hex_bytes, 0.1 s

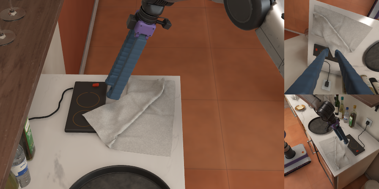R -110 1048 1240, -38 93 3, 12 8 -99, 40. Camera 2085, -1 66 75, 100 1 0

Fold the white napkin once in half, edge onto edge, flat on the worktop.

74F8398707D38C1881C9C
